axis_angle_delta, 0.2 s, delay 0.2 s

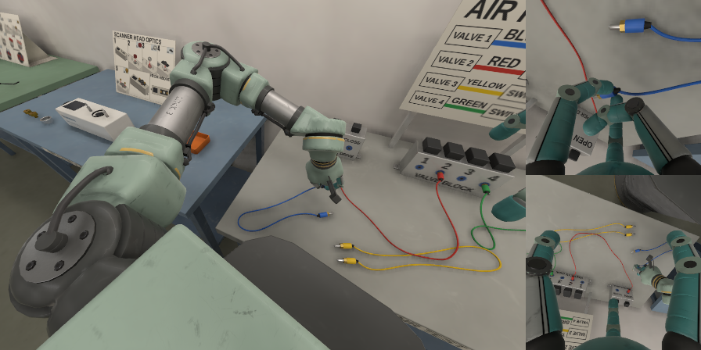R 363 -121 385, 0 0 -100, 0 100 0, 142, tips 0 -82 147, 71 41 147, -71 41 147. L 488 111 67, 33 -10 -94, -90 27 -34, 18, tips 0 -28 100, 12 -2 142, -12 -1 142. Base. Head 36 49. Camera 88 47 536, 52 39 -76, 59 -80 0

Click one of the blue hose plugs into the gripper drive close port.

right position: 0.1 -0.1 0.0; rotation: 0.76 0.65 0.00 0.1; index: 0.0 0.0 0.0; middle: 0.0 0.0 0.0
left position: 10.5 -1.6 1.0; rotation: 0.01 0.02 1.00 22.4; gripper: 0.3; thumb: 0.0 0.0 0.0; index: -1.7 0.3 -1.0; middle: 1.7 0.2 -1.0
base: 0.0 0.0 0.0
